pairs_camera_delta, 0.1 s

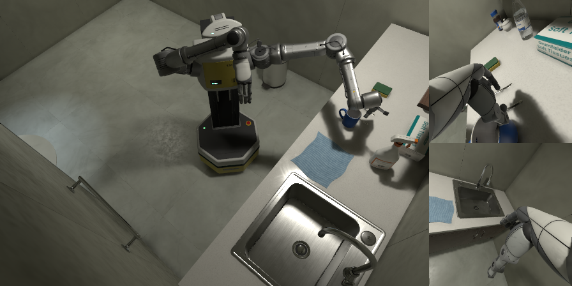R 140 -236 1265, 8 51 86, 7 85 -51, 104, tips 9 -10 133, 25 112 135, 7 113 135, -11 113 131. L 844 -165 1541, 9 51 86, -66 68 -33, 23, tips 15 -24 123, 17 -79 124, 6 -47 81, -11 -44 71. Camera 1404, -9 -51 -86

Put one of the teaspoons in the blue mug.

R: position x=+0 y=+0 z=+0 rotation rx=-0.1 ry=+0.1 rz=+0.0 | L: position x=+2 y=+11 z=+18 rotation rx=-0.1 ry=+0.0 rz=+0.0 grip=-5 thumb thumb_x=+0 thumb_y=-3 thumb_z=+0 index index_x=+0 index_y=+5 index_z=+0 middle middle_x=+0 middle_y=+0 middle_z=+0 ring ring_x=-1 ring_y=+0 ring_z=+1
